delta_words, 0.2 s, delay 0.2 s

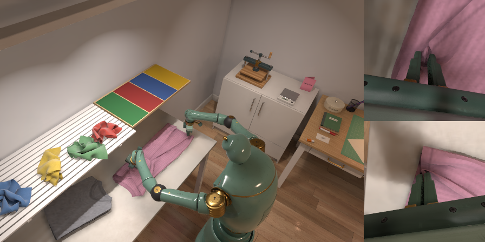R 165 1494 1365, 0 100 0, 0 0 -100, 2. L -231 1485 1033, -29 91 29, 86 38 -34, 14. Base. Camera 2302, 5 70 71, 100 -8 0

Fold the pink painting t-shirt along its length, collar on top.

R right 0 tipaway 0 close 2 L right 1 down 3 tipaway 0 close 14 B500500500
